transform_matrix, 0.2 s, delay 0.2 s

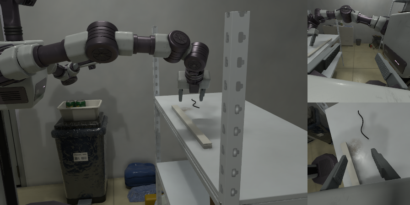R 719 -176 60, 10 65 -76, 99 -16 0, 68. L 315 107 180, -4 -100 -7, -98 5 -20, 104. Camera 434 -1179 312, 14 96 -25, 99 -15 -3
right matrix: 0.124 0.987 0.102 0.719 0.746 -0.161 0.646 -0.176 0.654 -0.004 -0.756 0.060; gripper: 0.068
left matrix: -0.205 -0.978 -0.042 0.315 -0.059 0.055 -0.997 0.107 0.977 -0.202 -0.069 0.180; gripper: 0.104

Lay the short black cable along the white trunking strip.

right matrix: 0.220 0.957 0.191 0.755 0.722 -0.291 0.628 -0.098 0.656 -0.001 -0.755 0.054
left matrix: -0.206 -0.978 -0.041 0.316 -0.060 0.055 -0.997 0.108 0.977 -0.203 -0.070 0.180
